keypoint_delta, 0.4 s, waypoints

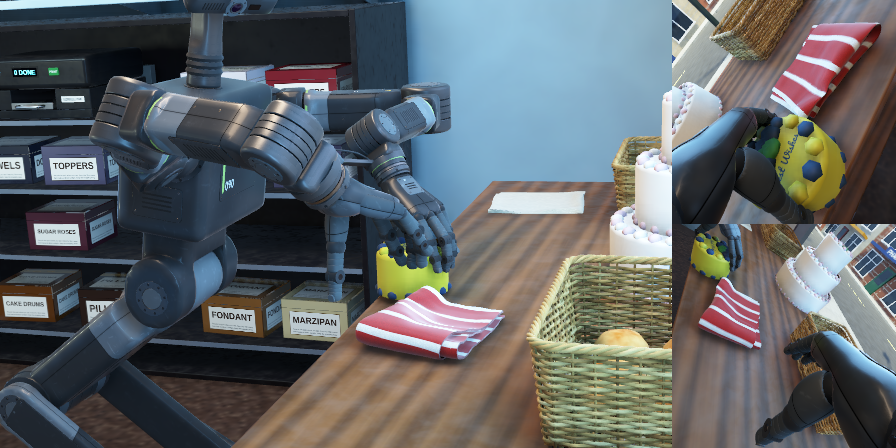R 21 347 1194, 10 99 9, 75 -14 64, 96, tips 15 -11 123, 21 104 125, 4 105 126, -13 105 122, -28 103 103. L 100 457 1638, 0 100 0, -62 0 78, 96, tips 15 16 120, 21 -111 121, 4 -110 123, -12 -106 121, -27 -102 104. Camera 1315, -1 23 97, 100 6 0

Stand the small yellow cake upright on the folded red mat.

R500500500t500501500i500500500m500500500r500500500l500500500 L499491500t500498500i500505502m500501500r500500500l500499499
